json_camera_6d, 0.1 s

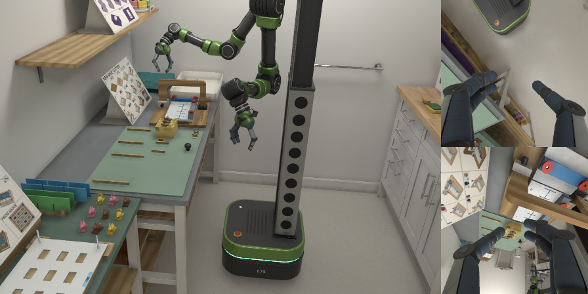R -326 -440 2349, 1 100 -2, 92 0 39, 31, tips 0 -25 145, 12 24 146, -12 24 147. L 96 -14 1740, -2 86 51, 71 37 -60, 59, tips 0 39 145, 12 -37 147, -12 -38 146. Base. Camera 949, 3 -89 -46
{"right": {"position": [-0.326, -0.440, 2.349], "rotation": [-0.390, 0.020, 0.921, 0.921, -0.005, 0.390], "gripper": 0.031, "thumb": [0.000, -0.025, 0.145], "index": [0.012, 0.024, 0.146], "middle": [-0.012, 0.024, 0.147]}, "left": {"position": [0.096, -0.014, 1.740], "rotation": [0.701, -0.351, 0.621, 0.713, 0.370, -0.595], "gripper": 0.059, "thumb": [0.000, 0.039, 0.145], "index": [0.012, -0.037, 0.147], "middle": [-0.012, -0.038, 0.146]}, "base": [0.000, 0.000, 0.000]}

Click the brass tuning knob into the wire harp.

{"right": {"position": [-0.326, -0.441, 2.349], "rotation": [-0.390, 0.020, 0.921, 0.921, -0.005, 0.390], "gripper": 0.031, "thumb": [0.000, -0.025, 0.145], "index": [0.012, 0.024, 0.146], "middle": [-0.012, 0.024, 0.147]}, "left": {"position": [0.096, -0.015, 1.740], "rotation": [0.701, -0.352, 0.621, 0.713, 0.371, -0.595], "gripper": 0.059, "thumb": [0.000, 0.039, 0.145], "index": [0.012, -0.038, 0.147], "middle": [-0.012, -0.037, 0.146]}, "base": [-0.009, 0.047, 0.000]}
